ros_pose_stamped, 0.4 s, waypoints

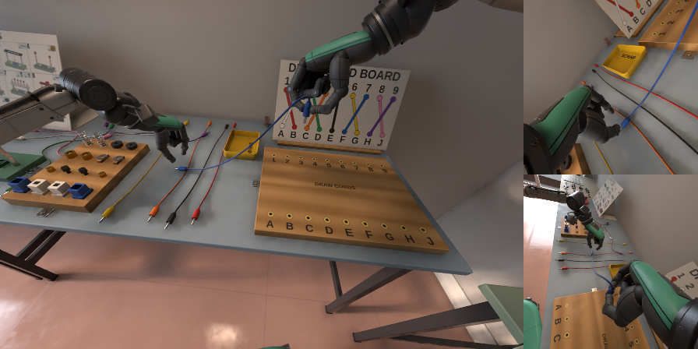R 509 -166 1026, -19 23 -95, 77 64 0, 2, tips 18 33 107, 18 56 109, 6 45 63, -10 43 56, -22 42 51. L 640 120 858, 0 0 -100, -79 62 0, 12, tips 15 -28 125, 15 -66 126, 6 -43 74, -10 -40 66, -22 -39 60. Base. Camera 215 -18 1164, 71 -18 -69, -19 -98 6
right_pose: {position: {x: 0.5090, y: -0.1665, z: 1.0255}, orientation: {x: -0.421, y: -0.894, z: -0.066, w: 0.138}}
right_gripper: {position: 0.0020}
right_thumb: {thumb_x: 0.0177, thumb_y: 0.0331, thumb_z: 0.1068}
right_index: {index_x: 0.0184, index_y: 0.0557, index_z: 0.1095}
right_middle: {middle_x: 0.0063, middle_y: 0.0446, middle_z: 0.0629}
right_ring: {ring_x: -0.0103, ring_y: 0.0426, ring_z: 0.0561}
right_little: {little_x: -0.0219, little_y: 0.0418, little_z: 0.0510}
left_pose: {position: {x: 0.6401, y: 0.1200, z: 0.8577}, orientation: {x: -0.437, y: 0.899, z: -0.002, w: 0.001}}
left_gripper: {position: 0.0119}
left_thumb: {thumb_x: 0.0147, thumb_y: -0.0277, thumb_z: 0.1246}
left_index: {index_x: 0.0153, index_y: -0.0661, index_z: 0.1256}
left_middle: {middle_x: 0.0059, middle_y: -0.0431, middle_z: 0.0736}
left_ring: {ring_x: -0.0097, ring_y: -0.0404, ring_z: 0.0661}
left_little: {little_x: -0.0216, little_y: -0.0392, little_z: 0.0596}
base: {forward: 0.0000, left: 0.0000, turn_left: 0.000}

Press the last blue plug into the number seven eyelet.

right_pose: {position: {x: 0.5089, y: -0.1658, z: 1.0254}, orientation: {x: -0.422, y: -0.894, z: -0.066, w: 0.138}}
right_gripper: {position: 0.0000}
right_thumb: {thumb_x: 0.0181, thumb_y: 0.0387, thumb_z: 0.1029}
right_index: {index_x: 0.0209, index_y: 0.0435, index_z: 0.1019}
right_middle: {middle_x: 0.0063, middle_y: 0.0446, middle_z: 0.0628}
right_ring: {ring_x: -0.0106, ring_y: 0.0421, ring_z: 0.0559}
right_little: {little_x: -0.0214, little_y: 0.0417, little_z: 0.0508}
left_pose: {position: {x: 0.6350, y: 0.1242, z: 0.8290}, orientation: {x: -0.571, y: 0.821, z: -0.002, w: 0.001}}
left_thumb: {thumb_x: 0.0148, thumb_y: -0.0275, thumb_z: 0.1246}
left_index: {index_x: 0.0151, index_y: -0.0658, index_z: 0.1255}
left_middle: {middle_x: 0.0057, middle_y: -0.0433, middle_z: 0.0732}
left_ring: {ring_x: -0.0098, ring_y: -0.0405, ring_z: 0.0662}
left_little: {little_x: -0.0214, little_y: -0.0392, little_z: 0.0596}
base: {forward: -0.0001, left: -0.0004, turn_left: 0.000}
